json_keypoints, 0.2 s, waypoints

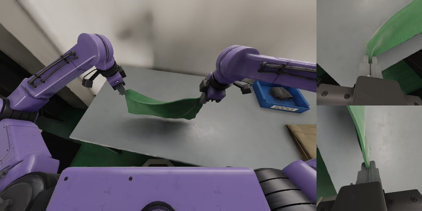R 393 -198 1073, 13 3 -99, 98 -14 13, 5. L 446 170 1071, 7 -8 -99, -83 -56 -1, 5. Base. Head 0 57. Camera 120 0 1453, 54 0 -84, 0 -100 0
{"right": {"points": [377.1, -201.8, 1191.7, 380.9, -195.8, 1071.3, 405.6, -199.4, 1074.5]}, "left": {"points": [438.3, 179.0, 1190.0, 435.9, 162.7, 1070.4, 457.0, 176.9, 1070.8]}, "base": [0.0, 0.0, 0.000], "head": [0.000, 1.000]}

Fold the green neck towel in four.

{"right": {"points": [377.0, -201.8, 1191.8, 383.2, -196.2, 1071.7, 403.2, -199.1, 1074.3]}, "left": {"points": [437.9, 178.9, 1190.5, 435.1, 162.2, 1071.0, 457.2, 177.3, 1071.3]}, "base": [0.1, 0.0, 0.000]}
